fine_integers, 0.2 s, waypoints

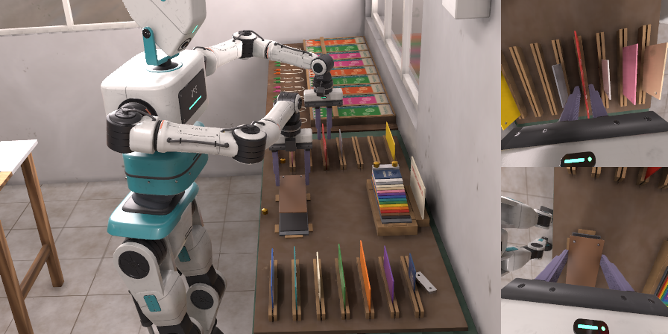R 385 132 83, 0 0 -100, 98 21 0, 79. L 427 468 85, 0 0 -100, -97 -22 0, 22. Base. Camera 783 -1562 1039, -27 85 -46, 96 26 -7
38468,13234,8262,-19769,-24385,-1,7933,42736,46754,8468,24558,-19582,37,2229,0,0,0

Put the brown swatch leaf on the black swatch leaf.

38468,13236,7012,-19771,-24393,17,6930,42669,46725,8543,24589,-19471,-107,2229,3,1,1
